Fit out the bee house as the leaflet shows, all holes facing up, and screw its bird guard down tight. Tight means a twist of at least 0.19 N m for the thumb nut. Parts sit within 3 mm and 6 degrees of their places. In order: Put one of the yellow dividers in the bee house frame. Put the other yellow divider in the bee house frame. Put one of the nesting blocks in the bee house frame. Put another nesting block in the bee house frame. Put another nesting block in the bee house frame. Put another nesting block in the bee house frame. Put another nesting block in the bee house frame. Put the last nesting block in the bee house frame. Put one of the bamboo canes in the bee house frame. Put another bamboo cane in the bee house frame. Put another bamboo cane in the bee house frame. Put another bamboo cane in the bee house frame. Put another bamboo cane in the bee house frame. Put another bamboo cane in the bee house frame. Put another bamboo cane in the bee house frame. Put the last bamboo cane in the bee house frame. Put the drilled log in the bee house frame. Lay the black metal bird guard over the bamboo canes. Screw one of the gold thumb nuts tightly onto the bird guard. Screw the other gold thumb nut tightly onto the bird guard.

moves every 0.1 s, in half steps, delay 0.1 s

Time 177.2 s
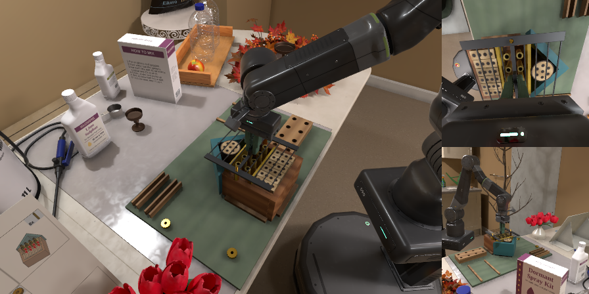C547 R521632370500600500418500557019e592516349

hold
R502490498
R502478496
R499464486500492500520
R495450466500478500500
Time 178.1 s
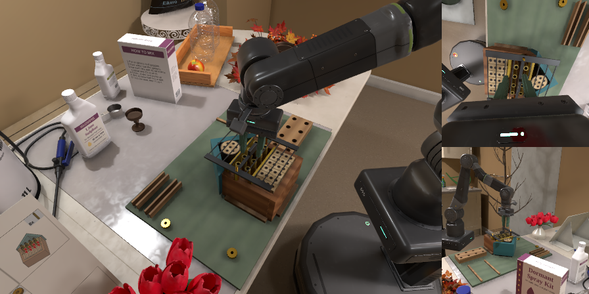C547 R518622353500600501403500525041e595515342

R474528387498430500500
R476534387498432500500
R478544391498436500500
R480560401500440500500
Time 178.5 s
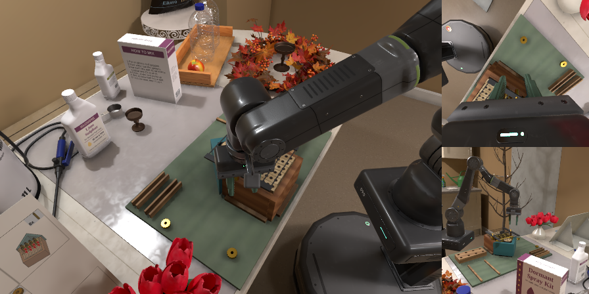C547 R512627332500600500402500479041e589518335

R485580425500454502500
R492596458498474502500
R497594486498488500500
R498578498
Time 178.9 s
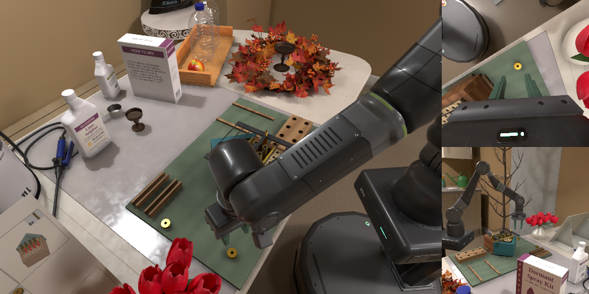C547 R508647315500600501415501447041e575528324

R500556502
R502534502
R502518502
hold
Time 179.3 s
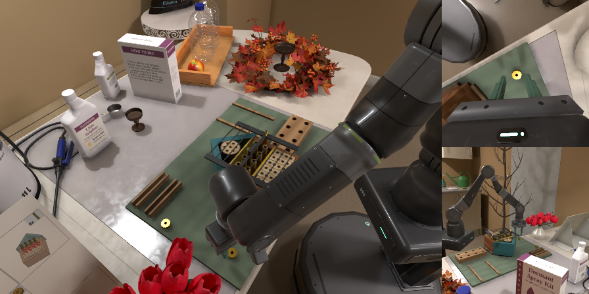C547 R507657315501600500416501446041e571532322

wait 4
R502500502
hold
R502498502
hold
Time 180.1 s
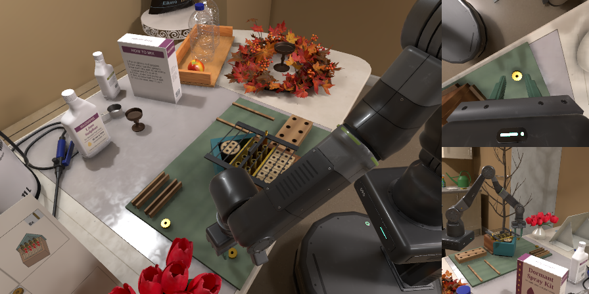C547 R508658315500600500416500446041e571532322

R500498502
R500500502
R500510500
R498522500
R498526500
